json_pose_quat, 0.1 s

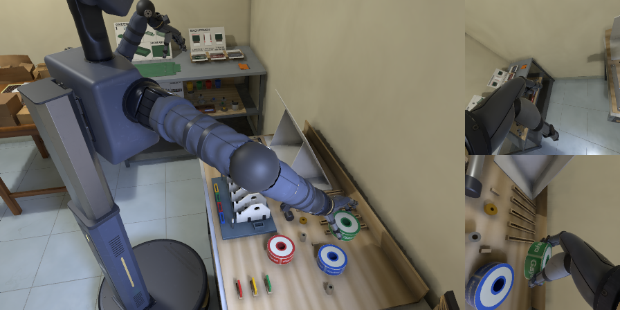R 373 -660 133, 17 -54 -82, 96 26 2, 83, tips 15 1 126, 28 99 126, 1 99 128, -14 120 117, -31 111 98. L 528 294 421, 0 0 -100, -100 0 0, 96, tips 15 12 123, 21 -106 124, 4 -106 125, -13 -107 122, -28 -104 102. Base. Camera -305 -808 891, 58 53 -62, 67 -75 -1
{"right": {"position": [0.373, -0.660, 0.133], "rotation": [0.242, 0.581, 0.757, -0.173], "gripper": 0.083, "thumb": [0.015, 0.001, 0.126], "index": [0.028, 0.099, 0.126], "middle": [0.001, 0.099, 0.128], "ring": [-0.014, 0.120, 0.117], "little": [-0.031, 0.111, 0.098]}, "left": {"position": [0.528, 0.294, 0.421], "rotation": [0.000, 0.707, -0.707, -0.001], "gripper": 0.096, "thumb": [0.015, 0.012, 0.123], "index": [0.021, -0.106, 0.124], "middle": [0.004, -0.106, 0.125], "ring": [-0.013, -0.107, 0.122], "little": [-0.028, -0.104, 0.102]}, "base": [0.000, 0.000, 0.000]}

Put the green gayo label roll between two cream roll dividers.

{"right": {"position": [0.362, -0.627, 0.146], "rotation": [0.201, 0.629, 0.733, -0.164], "gripper": 0.069, "thumb": [0.016, 0.028, 0.128], "index": [0.026, 0.084, 0.129], "middle": [0.002, 0.084, 0.128]}, "left": {"position": [0.528, 0.295, 0.421], "rotation": [0.001, 0.707, -0.707, 0.000]}}
